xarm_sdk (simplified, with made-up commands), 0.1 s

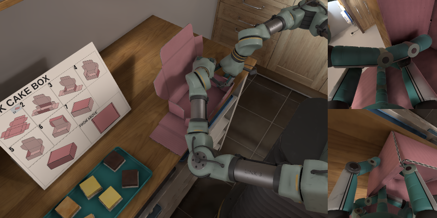R 521 -128 895, 25 14 -96, 8 98 16, 34, tips 0 -13 148, 5 8 146, -47 27 154. L 604 -145 948, 32 -86 -41, -19 36 -91, 0, tips 0 -1 144, 3 -10 147, -7 -8 147. Base. Camera 246 633 1686, 37 -50 -78, -80 -61 1
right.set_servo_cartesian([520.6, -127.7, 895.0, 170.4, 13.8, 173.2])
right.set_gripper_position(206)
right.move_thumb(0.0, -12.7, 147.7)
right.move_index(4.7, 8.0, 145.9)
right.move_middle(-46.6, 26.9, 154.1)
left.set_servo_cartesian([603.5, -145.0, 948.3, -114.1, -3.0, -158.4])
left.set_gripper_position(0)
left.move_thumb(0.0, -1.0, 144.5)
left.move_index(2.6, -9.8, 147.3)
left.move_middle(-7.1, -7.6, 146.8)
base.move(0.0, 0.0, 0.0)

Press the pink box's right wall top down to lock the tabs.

right.set_servo_cartesian([520.6, -128.0, 893.3, 170.4, 13.5, 173.3])
right.set_gripper_position(116)
right.move_thumb(0.0, -7.7, 146.1)
right.move_index(3.2, -1.6, 143.1)
right.move_middle(-46.1, 26.8, 154.2)
left.set_servo_cartesian([604.7, -144.5, 929.6, -114.2, -3.9, -158.6])
left.set_gripper_position(197)
left.move_thumb(0.0, -18.9, 130.5)
left.move_index(-26.0, 14.4, 119.5)
left.move_middle(21.8, 12.7, 121.7)
base.move(0.2, 0.0, 0.0)
